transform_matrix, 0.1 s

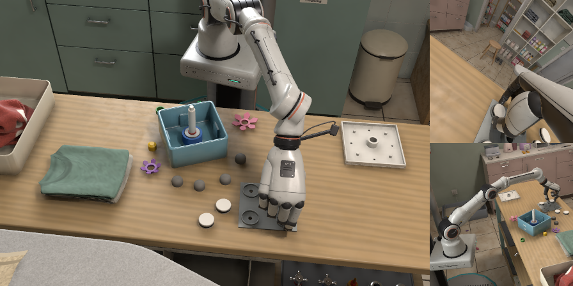R 809 437 26, 0 -1 -100, 97 23 0, 19, tips 21 37 176, 21 93 178, 9 62 98, -14 57 88, -30 57 79. Camera 1607 500 1087, -66 -22 -72, -32 95 1
matrix: -0.235 0.972 -0.004 0.809 0.972 0.235 -0.005 0.437 -0.004 -0.005 -1.000 0.026; gripper: 0.019; thumb: 0.021 0.037 0.176; index: 0.021 0.093 0.178; middle: 0.009 0.062 0.098; ring: -0.014 0.057 0.088; little: -0.030 0.057 0.079

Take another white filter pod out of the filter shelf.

matrix: -0.235 0.972 -0.004 0.810 0.972 0.235 -0.005 0.437 -0.004 -0.005 -1.000 0.046; gripper: 0.004; thumb: 0.022 0.048 0.174; index: 0.022 0.082 0.176; middle: 0.009 0.062 0.094; ring: -0.014 0.058 0.085; little: -0.030 0.058 0.076
